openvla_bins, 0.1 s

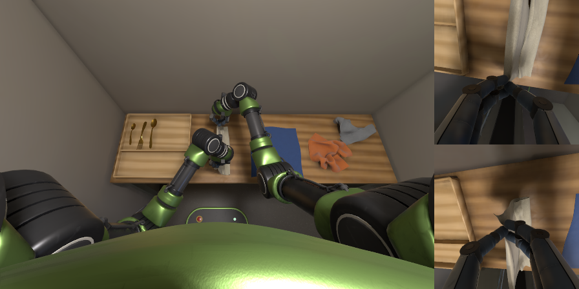R 6 -110 916, -14 40 90, 99 6 13, 0, tips 0 -6 145, 12 4 147, -12 4 147. L 3 85 829, -14 41 90, 99 5 13, 0, tips 0 5 145, 12 -6 147, -12 -1 145. Base. Head 0 66. Camera 916, 0 -41 -91

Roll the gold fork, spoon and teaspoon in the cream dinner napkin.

129 128 127 128 127 128 0 128 128 128 128 128 128 128 128 128 129 127 128 128 127 128 1 128 128 128 128 128 128 128 128 128 128 128 128 128 128
